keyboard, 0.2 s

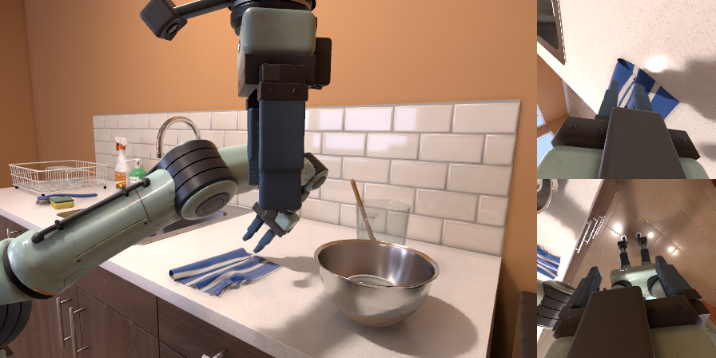R 1 44 277, 0 100 0, 14 0 -99, 94. L -32 268 761, -52 80 30, 69 61 -41, 28. Camera 317, 0 15 99, 100 -1 0

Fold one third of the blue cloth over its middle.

L> a18 r15 s14 k5 e2 l8
